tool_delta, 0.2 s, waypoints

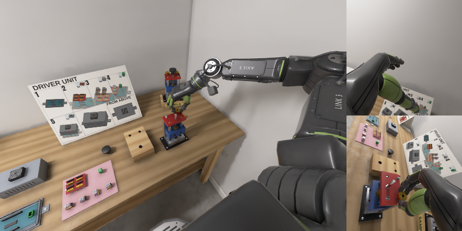R 20 403 437, -10 99 0, -99 -10 -3, 15, tips 15 31 124, 25 61 125, 6 63 125, -10 43 55, -22 42 51. L -350 -26 157, 25 41 88, 83 37 -41, 96, tips 15 12 123, 21 -106 124, 4 -106 125, -13 -107 122, -28 -104 102. Base. Head -29 45. Camera 582, 0 71 71, 100 0 0

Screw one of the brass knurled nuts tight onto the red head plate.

R500500502499498521485t504526490i497486495m499487494r500500500l501499501 L500499501500500500500 B500500500
